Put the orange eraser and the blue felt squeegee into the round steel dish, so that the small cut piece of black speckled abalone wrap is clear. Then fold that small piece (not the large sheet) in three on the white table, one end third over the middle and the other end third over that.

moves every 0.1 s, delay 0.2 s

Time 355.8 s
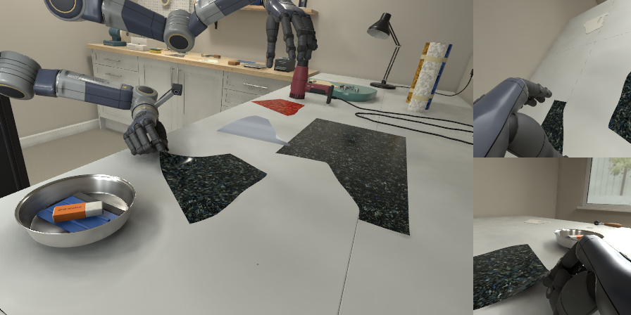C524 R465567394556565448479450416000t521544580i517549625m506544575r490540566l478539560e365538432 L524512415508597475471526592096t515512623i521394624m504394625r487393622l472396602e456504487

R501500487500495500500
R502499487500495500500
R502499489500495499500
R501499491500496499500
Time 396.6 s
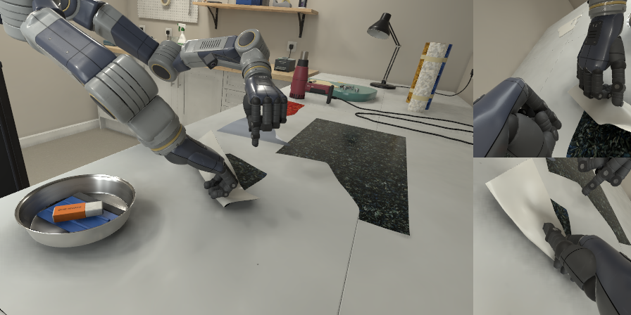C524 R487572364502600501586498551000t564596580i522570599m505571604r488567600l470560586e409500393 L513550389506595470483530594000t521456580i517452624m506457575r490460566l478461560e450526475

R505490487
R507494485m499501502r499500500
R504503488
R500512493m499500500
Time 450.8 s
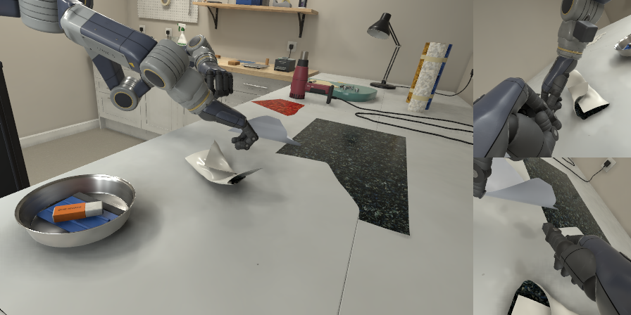C524 R498564406514599505592485537000t564596580i522566596m505567602r487562596l470557583e399496420 L486544438515588454461548579000t521456580i517452625m506457575r490460566l478461560e411556498

R496499504
L499499499501500500500
R499500499
R498500500
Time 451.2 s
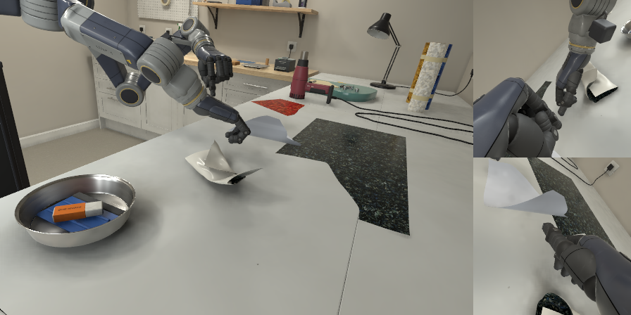C524 R496564412514599505592485537000t564596580i522566596m505567602r488562596l470557583e397496423 L487539446520591463458542580000t521456580i518452625m506457575r490460566l478461560e413555500

R494503499
R491508496e499500501
R488508493
R487505492
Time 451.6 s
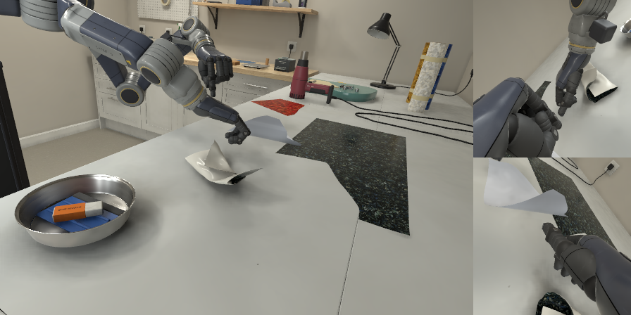C524 R495565411514599505592485537000t564596580i522566596m505567602r487562596l470557583e397496424 L487539445520591463458542581000t521456580i518452625m506457575r490460566l478461560e413555500

R486504493
R486504493
R487504493
R488505493
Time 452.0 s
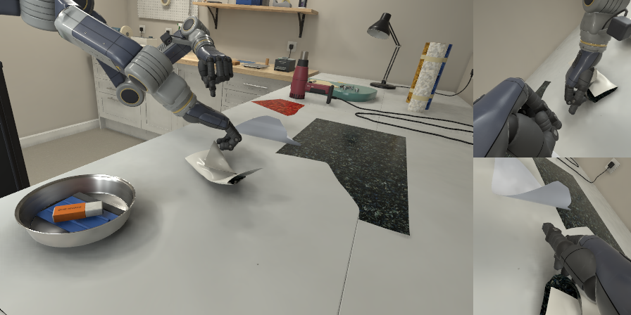C524 R490568408514599506592485537000t564596580i522566596m505567602r487563596l470557583e395496426 L487539445520591463458542581000t521456580i518452625m506457575r490460566l478461560e413555500

R489508494
R491510494m500501500
R493511495
R494511497e501503498 L499499500
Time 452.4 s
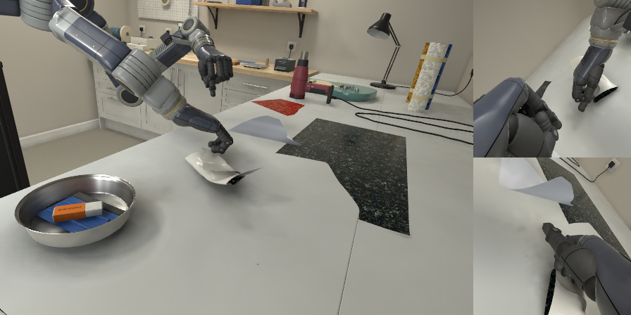C524 R486570406514599505591485538000t564596580i522566596m505567602r487563596l470557583e394497428 L487539445520591463458542581000t521456580i518452625m506457575r490460566l478461560e413555500

R495511498
R496511498m500499500
R496511499l500500501
Rm501498501
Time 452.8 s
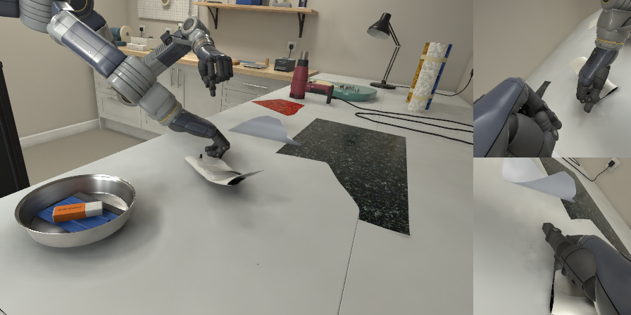C524 R485572406515599505591484538000t564596580i522566596m505569601r487564596l470557583e394498428 L487539446520591463458542581000t521456580i518452625m506457575r490460566l478461560e413555500

R496510498
L499499499
Rr500498502
Rl501500500
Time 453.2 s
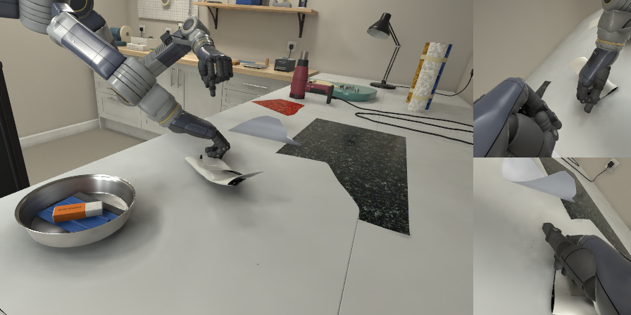C524 R485572406516599505591483538000t564596580i522566596m505568601r488564596l470557583e394498428 L487539446520591463458542581000t521456580i518452625m506457575r490460566l478461560e413555500

R497509496m500498502
R500509491r500497501
R502509486
R504509481
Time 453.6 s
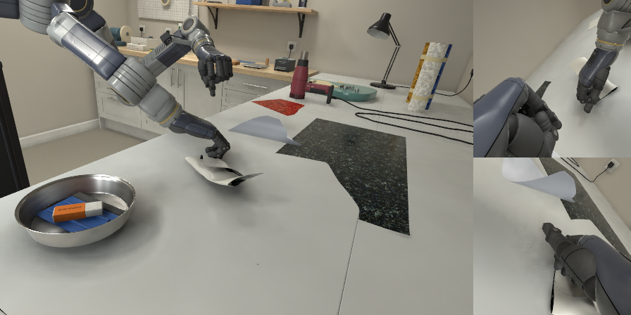C524 R485572405516599506591483538000t564596580i522566596m505567601r488563596l471556583e394499427 L487539446520591463458542581000t521456580i518452625m506457575r490460566l478461560e413555500

R506509478l499500501
R508509474m499502502r500499501 L500500497
R510509470 L501500496
R511508467m499503503
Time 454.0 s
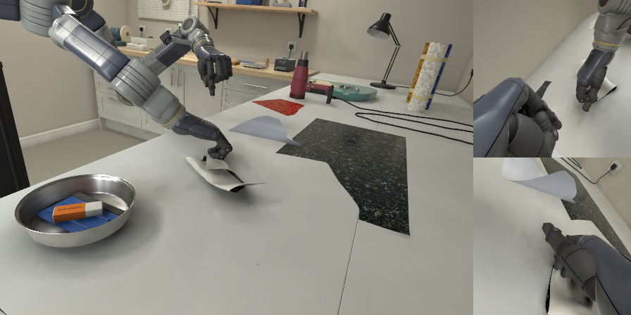C524 R487573404515599506590484541000t564596580i522566596m505565600r488561596l470557583e397500423 L486539446520591463458542581000t521456580i518452625m506457575r490460566l478461560e413555501

R513508464i500500501m499504504r499501501
R515509460m499505504r498502501e514502476
R516508457r499502500
R516508455m499505504r498502499
